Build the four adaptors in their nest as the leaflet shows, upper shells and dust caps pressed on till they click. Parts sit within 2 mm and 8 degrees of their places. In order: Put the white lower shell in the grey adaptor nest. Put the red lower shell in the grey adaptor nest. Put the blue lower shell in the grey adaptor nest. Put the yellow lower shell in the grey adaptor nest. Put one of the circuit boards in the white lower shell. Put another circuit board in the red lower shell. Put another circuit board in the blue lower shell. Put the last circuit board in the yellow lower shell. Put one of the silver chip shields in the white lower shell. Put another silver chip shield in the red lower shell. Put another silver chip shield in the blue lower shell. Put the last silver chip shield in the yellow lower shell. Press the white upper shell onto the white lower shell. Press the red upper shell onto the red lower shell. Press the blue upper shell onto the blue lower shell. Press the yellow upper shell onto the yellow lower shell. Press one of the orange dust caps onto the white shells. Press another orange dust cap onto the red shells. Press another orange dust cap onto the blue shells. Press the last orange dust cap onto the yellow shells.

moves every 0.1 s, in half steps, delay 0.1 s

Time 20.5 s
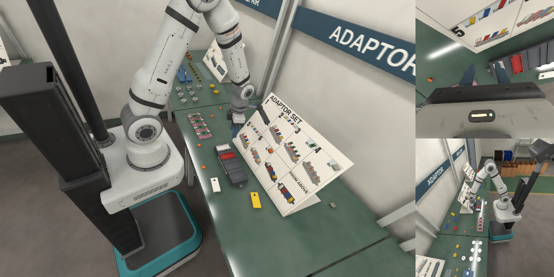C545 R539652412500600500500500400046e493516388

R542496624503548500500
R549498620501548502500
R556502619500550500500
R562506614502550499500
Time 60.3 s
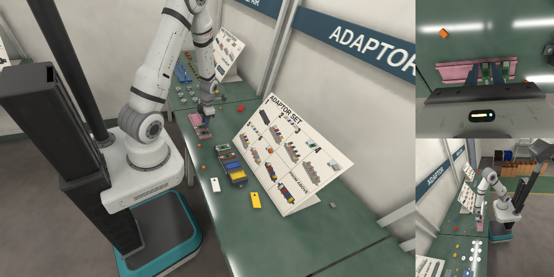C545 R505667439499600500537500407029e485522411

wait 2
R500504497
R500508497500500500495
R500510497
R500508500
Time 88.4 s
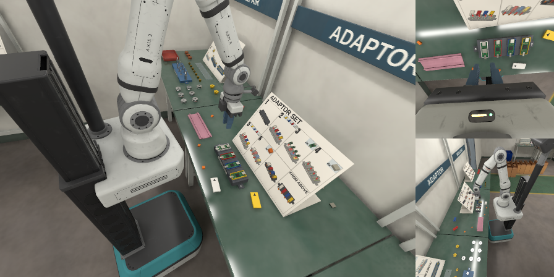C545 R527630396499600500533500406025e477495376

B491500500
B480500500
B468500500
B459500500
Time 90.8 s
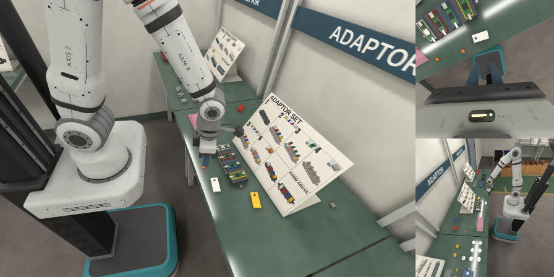C545 R505630343499600500495500400025e451495344

B499495378
B502490382
B502491388
R503502500 B499494389
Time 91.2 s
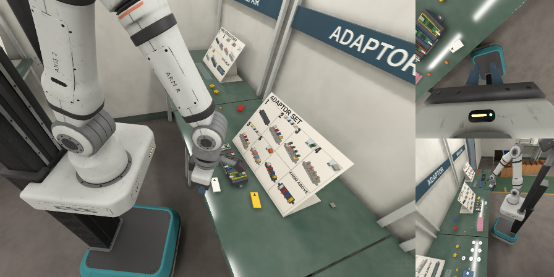C545 R503631318499600501470501405025e451495333

B501489395
B503486405
B500490409
B501488411
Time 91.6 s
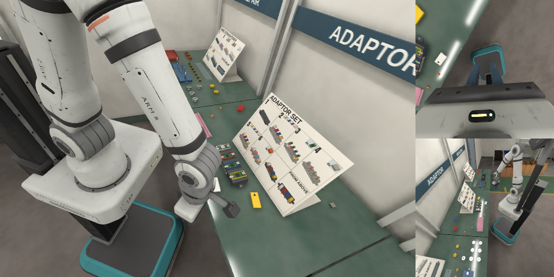C545 R496631297499600501448501414025e449495324

B502484426
B500485434
R501498507 B499486438
B501483453
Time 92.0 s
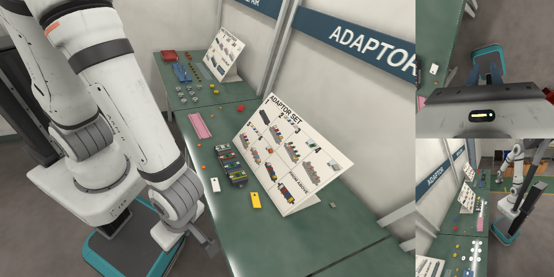C545 R488630285499600501435500424025e446495318

B501482465
B500483474
hold
R500500500 B504481493
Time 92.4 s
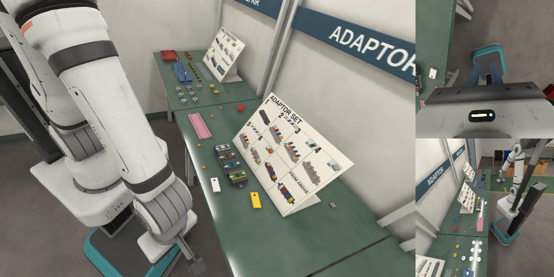C545 R485630280500600501430500429025e445495315

R502502499500498500500 B511481495
R503502500 B519482504
B526483512
B532484516
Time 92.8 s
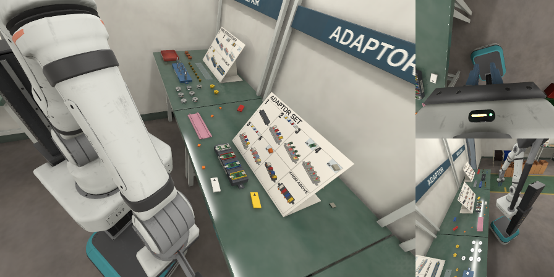C545 R488630272500600501427500431025e450495309

B537484518
B542485518
B546486518
B549487518
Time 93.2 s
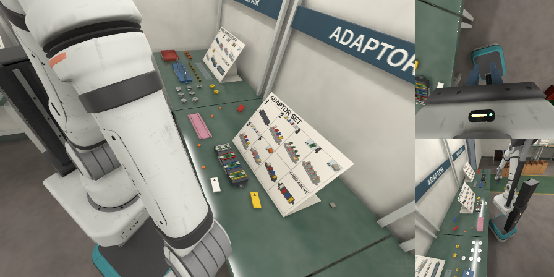C545 R501630263500600501427500431025e460495302

B551487518
B552488519
B552489519
B550489519
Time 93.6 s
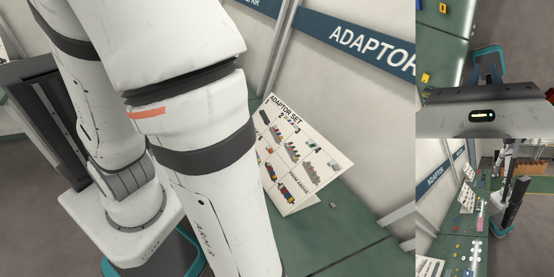C545 R518630251500600501427500432025e477495289

B547490519
B543491519
B538491519
B533491519
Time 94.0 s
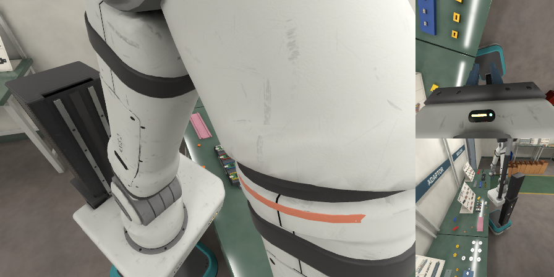C545 R534630239499600501427500432025e494495277

B527492519
B520492519
B512492519
B505492520
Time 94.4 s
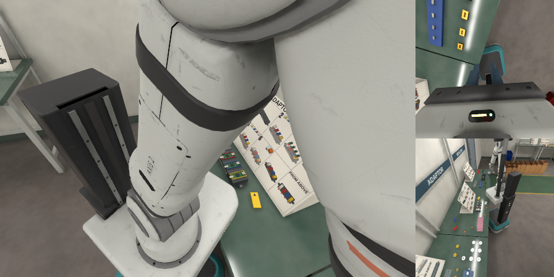C545 R542630233499600501427500431025e503495271

B501492524
R500498503 B499493530
B499493541
B499493555
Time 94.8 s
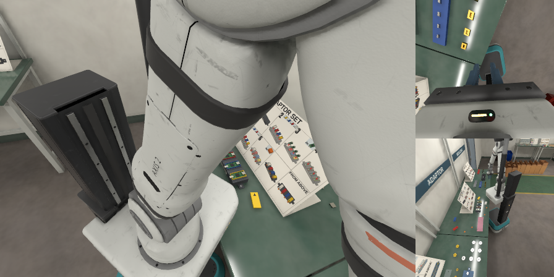C545 R546630236499600501430500428025e505495271

B499494568
B499494580
R500500503 B500496592
B501496602
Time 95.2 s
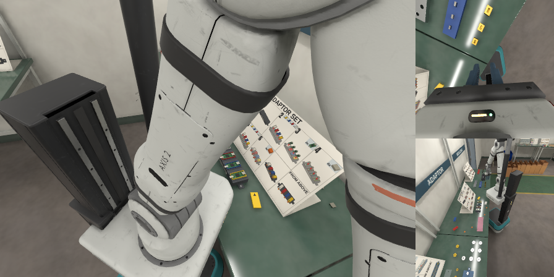C545 R552630247499600501441500420025e507495275

B501496611
B502497615
R500500500 B503499617
B503499615
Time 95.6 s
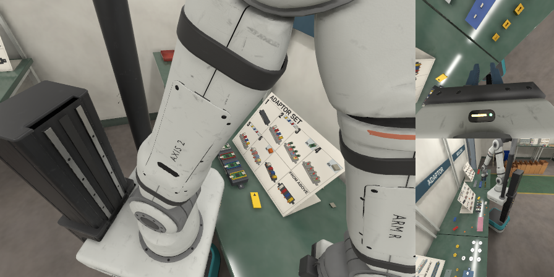C545 R560630265500600501459500409025e510495283

B501498610
B503501600
R501500502 B504503585
B502501570
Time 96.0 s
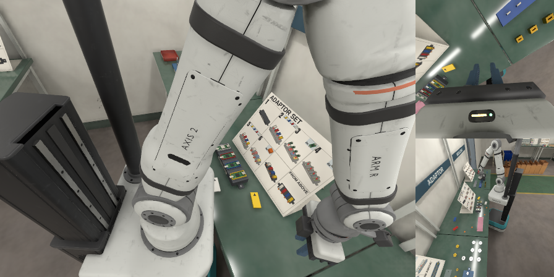C545 R566630285499600500480500402025e513495292

B501501556
R497498497 B501503538
hold
R499500496
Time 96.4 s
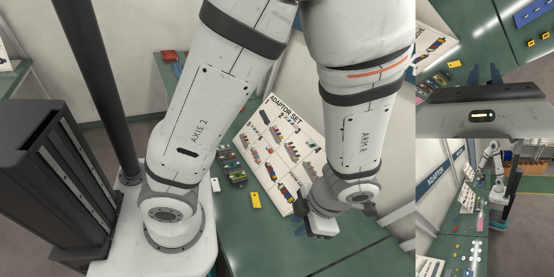C545 R567630295499600500490500401025e513495296

hold
hold
hold
hold
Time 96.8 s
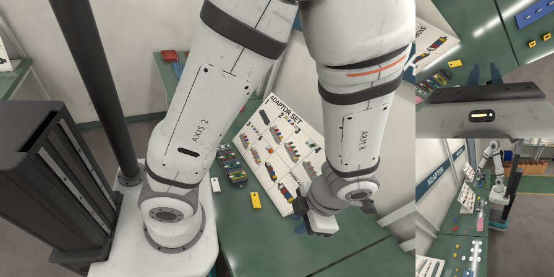C545 R567630295499600500491500400025e513495297

hold
hold
R502500499
hold
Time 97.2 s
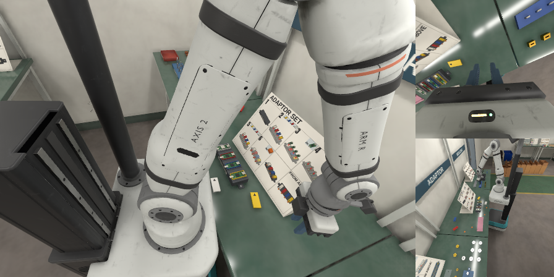C545 R567630295499600500491500400025e513495297

R500498500 B500500500
R501486502500502500500
R508474504500504500509
R533472509500520500500
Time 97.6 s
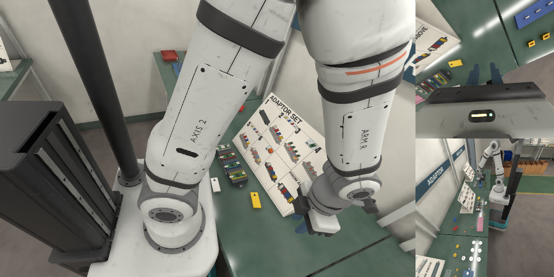C545 R568628295499600500490500401025e511495297

R568480517500540500500
R599494523500556500500
R618506528500564500500
R625514530500566500500
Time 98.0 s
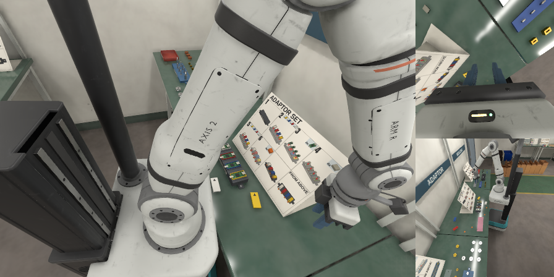C545 R583625299499600500460500408034e518497298

R627518533500566500500
R624522535502566499500
R621526538500566497500
R618534543500566497500
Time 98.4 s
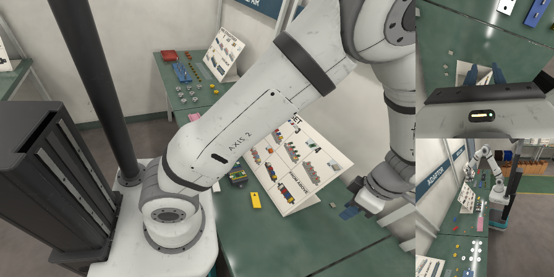C545 R612630307499600501418500442034e543510302

R611544551500566500500
R596556564500568500500
R578564576500568497500
R551568590500570497500
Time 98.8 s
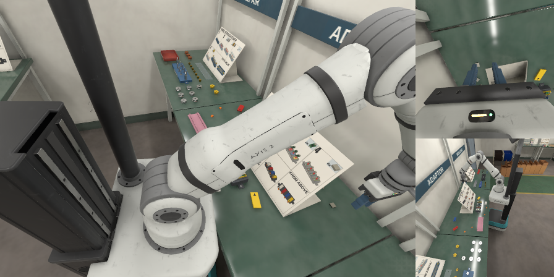C545 R631639318499600500402499482034e557522307

R524568602500570497500
R500566611500570497500
R481558616500568497500
R469552613502566499500
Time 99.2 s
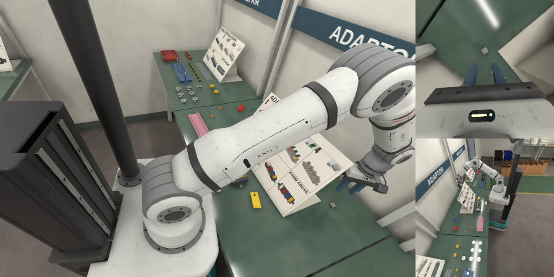C545 R635653340500600500405500532034e565536318

R464548607502562499500
R467544589500552500500
R473542568500540500500
R483538540502526499500
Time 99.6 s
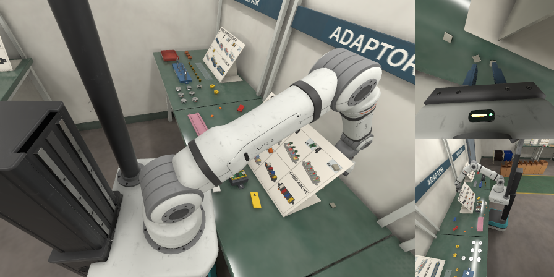C545 R629663361500600500426500568034e565542332

R491532520502512499500
R497520505
R498512501
hold
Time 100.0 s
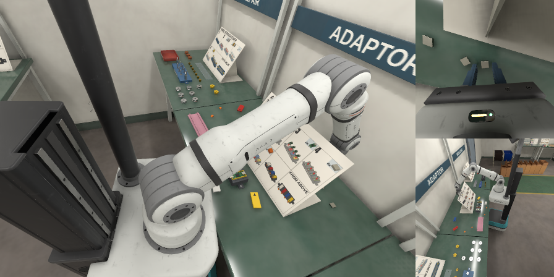C545 R627669365501600500432500574034e566546336

hold
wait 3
R500506500
R500510500500500500495
R498512501
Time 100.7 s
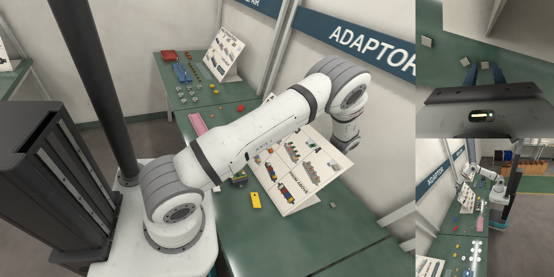C545 R627670365501600500432500573034e566547336

R498508501
hold
hold
R500500500500500500496
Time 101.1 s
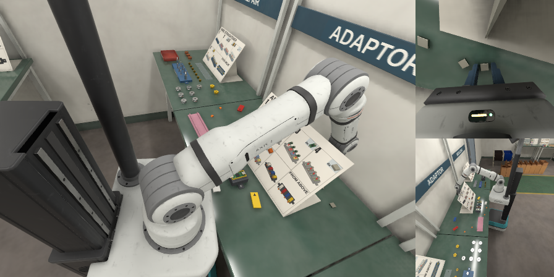C545 R627672365501600500432500573029e566548336

hold
R500500500500500500475
hold
hold
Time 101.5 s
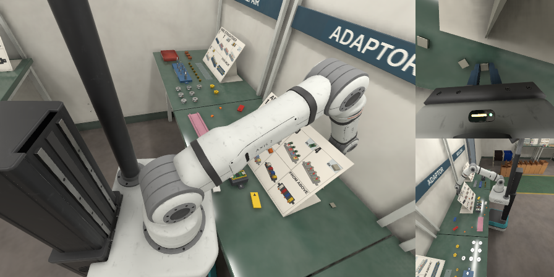C545 R627672365501600500432500573018e567548336

hold
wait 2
R499482498
R499462498
R500430500500498500500
